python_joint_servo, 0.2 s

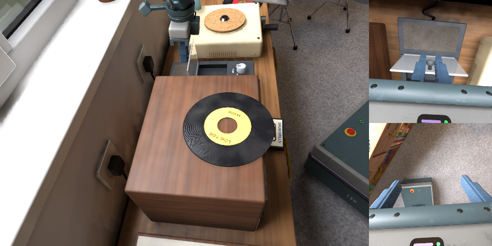R joints 48 0 68 0 -116 0, 725 -240 364, 0 0 -100, 0 -100 0, 110. L joints 23 39 54 34 -81 23, 554 653 149, 5 5 -100, 70 -71 0, 16. Torso joints 916. Camera 60 955 598, 54 -28 -80, -60 -79 -14
right.servo_j([0.838, 0.001, 1.183, 0.000, -2.018, -0.001])
right.gripper.move(0.110)
left.servo_j([0.402, 0.682, 0.951, 0.591, -1.408, 0.409])
left.gripper.move(0.016)
torso.move(0.916)

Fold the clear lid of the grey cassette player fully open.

left.servo_j([0.418, 0.679, 0.926, 0.588, -1.406, 0.396])
left.gripper.move(0.013)
